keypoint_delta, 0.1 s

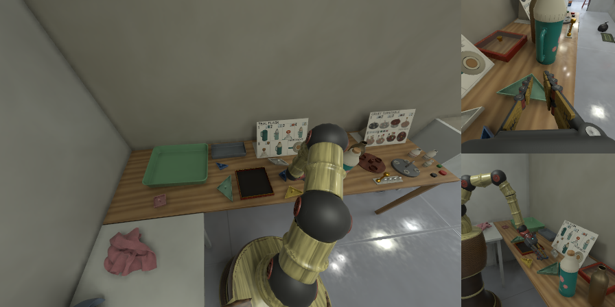R 557 868 584, 76 54 37, 45 -2 -89, 25. Base. Camera 1780, 0 75 66, 100 0 0

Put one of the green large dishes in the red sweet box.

R497517524487506510492507513
